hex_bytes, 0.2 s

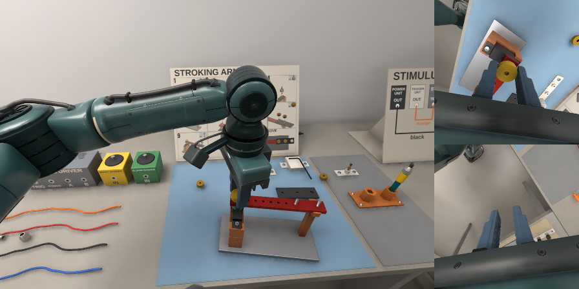R 379 223 101, 0 100 -1, 36 1 93, 20. L 42 316 253, 0 100 0, -27 0 96, 28. Base. Head -6 37. Camera 1302, 0 60 80, 100 0 0

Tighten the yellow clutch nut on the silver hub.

800800800800800800D118008008008027FF5769BE800800800800800
